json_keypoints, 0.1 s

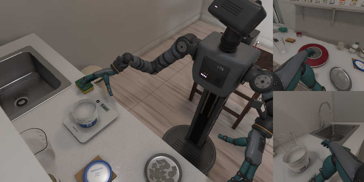R 504 -374 95, 70 32 -64, 50 -86 12, 96, tips 15 -29 113, 21 123 113, 4 124 115, -13 124 111, -29 119 91. L 438 232 198, 43 -51 -74, -76 -65 0, 96, tips 15 30 112, 21 -123 113, 4 -124 114, -13 -124 111, -29 -119 91. Camera 825 220 822, -48 -47 -74, -70 71 0
{"right": {"points": [420.2, -412.2, 172.8, 474.9, -324.7, 88.4, 533.0, -424.1, 102.6], "thumb": [15.0, -29.5, 112.7], "index": [20.8, 123.1, 113.1], "middle": [4.3, 123.6, 114.5], "ring": [-12.8, 123.9, 110.6], "little": [-28.8, 118.7, 90.7]}, "left": {"points": [386.3, 292.6, 287.7, 394.0, 193.8, 198.6, 482.1, 269.2, 198.1], "thumb": [14.9, 29.8, 112.3], "index": [20.8, -122.8, 112.8], "middle": [4.0, -123.5, 114.1], "ring": [-12.6, -123.9, 110.9], "little": [-28.5, -118.5, 90.9]}}

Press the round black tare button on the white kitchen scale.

{"right": {"points": [411.2, -412.3, 181.7, 459.2, -333.5, 85.5, 517.7, -431.9, 104.0], "thumb": [14.8, -29.5, 112.2], "index": [20.9, 123.3, 113.1], "middle": [4.3, 123.5, 114.6], "ring": [-13.0, 124.2, 110.5], "little": [-29.0, 120.3, 89.8]}, "left": {"points": [386.1, 292.6, 287.7, 393.9, 193.7, 198.7, 482.0, 269.2, 198.2], "thumb": [14.8, 29.8, 112.3], "index": [20.9, -122.3, 112.7], "middle": [4.1, -123.8, 114.8], "ring": [-12.5, -124.1, 110.8], "little": [-29.0, -118.8, 90.3]}}
